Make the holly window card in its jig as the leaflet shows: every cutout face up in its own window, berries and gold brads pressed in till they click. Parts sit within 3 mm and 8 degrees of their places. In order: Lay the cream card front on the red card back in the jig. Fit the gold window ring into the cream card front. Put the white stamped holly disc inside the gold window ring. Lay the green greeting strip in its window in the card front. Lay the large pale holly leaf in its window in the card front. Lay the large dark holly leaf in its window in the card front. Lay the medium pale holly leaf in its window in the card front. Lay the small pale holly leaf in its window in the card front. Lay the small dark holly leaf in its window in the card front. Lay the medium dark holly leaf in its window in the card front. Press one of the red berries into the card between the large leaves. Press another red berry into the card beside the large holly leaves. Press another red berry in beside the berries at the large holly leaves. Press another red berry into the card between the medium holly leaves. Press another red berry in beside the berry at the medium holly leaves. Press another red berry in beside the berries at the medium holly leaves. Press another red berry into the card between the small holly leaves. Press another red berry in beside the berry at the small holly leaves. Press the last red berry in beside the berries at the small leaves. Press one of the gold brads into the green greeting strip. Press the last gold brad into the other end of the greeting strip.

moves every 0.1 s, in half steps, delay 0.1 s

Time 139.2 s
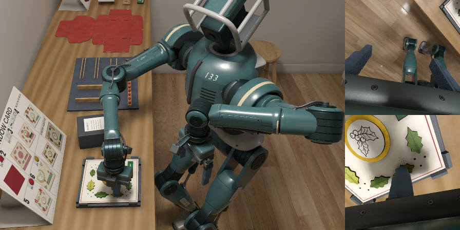C541 R466767452501600499598499480000e458696526 L526710432500600499447501585110e598644413

R503494499
R503486499
R500478500
R500476500
R500480500
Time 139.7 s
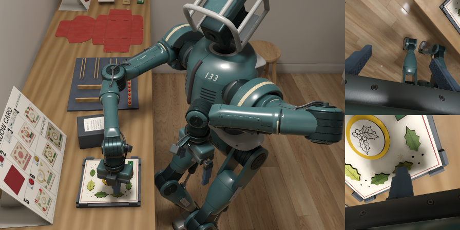C541 R466763452501600499598499480000e458695526 L526710432500600499447501585110e598644413

hold
hold
hold
R500498500500500500523
R500492500
R500482500502500501500
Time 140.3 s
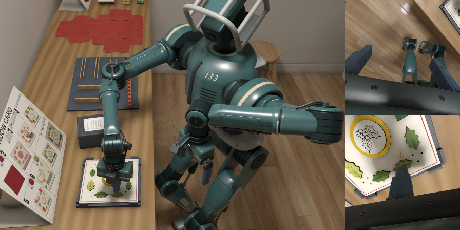C541 R466761452501600499598499480001e458693526 L526710432500600499447501585110e598644413

R500478500
R500480500
R500488500
hold
hold
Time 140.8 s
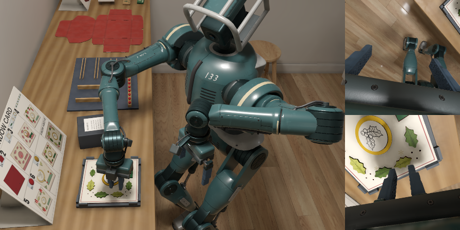C541 R466757452500600499598500480023e458691526 L526710432500600499447501585110e598644413

R500500500
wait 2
B502504496
B506510489
B511518482
B515524476
B518529471
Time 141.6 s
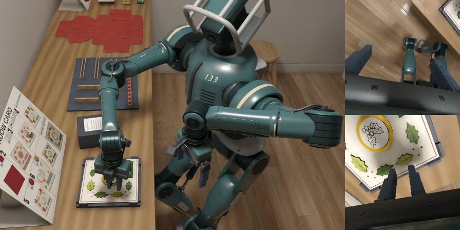C541 R464757450500600499597500477023e457691524 L523709429500600499449501586110e595644408

B521532467
B522533465
B522533465
B520530467
B517527472
